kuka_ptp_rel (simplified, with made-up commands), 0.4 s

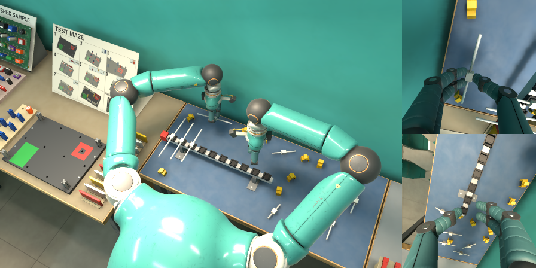R joints 153 60 -94 114 123 -82 59, 406 -62 170, 0 1 -100, 93 37 0, 24, tips 0 -21 146, 12 20 147, -12 20 147. L joints 122 63 -78 93 -79 91 -108, 557 159 77, 1 0 -100, -97 -25 -1, 8, tips 0 14 145, 12 -11 147, -12 -11 146. Torso joints 338. Base. Camera -244 -263 1262, 49 30 -82, 45 -89 -5

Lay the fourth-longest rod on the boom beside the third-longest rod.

R: PTP_REL {A1 -0.06, A2 -0.02, A3 -0.02, A4 -0.01, A5 -0.03, A6 0.03, A7 -0.02}
R: GRIP(24.0)
L: PTP_REL {A1 5.17, A2 3.87, A3 -0.98, A4 9.29, A5 4.93, A6 0.85, A7 35.54}
L: GRIP(0.0)
